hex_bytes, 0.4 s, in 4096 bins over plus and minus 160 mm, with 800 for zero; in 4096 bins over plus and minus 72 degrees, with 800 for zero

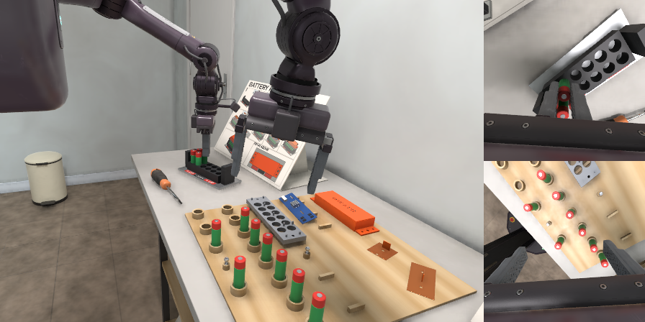R 59 190 465, -12 99 9, 98 13 -17, 110. L -98 318 963, 0 100 0, 0 0 -100, 17. Base. Camera 389, 2 34 94, 100 -5 0

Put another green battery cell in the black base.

7A68FF7CB75E7A77B0000800800800800800800FFF800800800
